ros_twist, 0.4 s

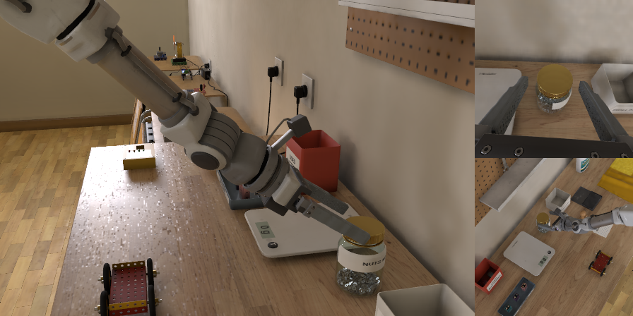R 509 -567 116, 54 -63 -56, -76 -65 0, 80. Camera -110 -780 466, 77 52 -37, 55 -83 0

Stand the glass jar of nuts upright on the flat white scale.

twist: {linear: {x: 0.037, y: -0.043, z: -0.040}, angular: {x: 0.00, y: 0.00, z: 0.00}}
gripper: {position: 0.080}
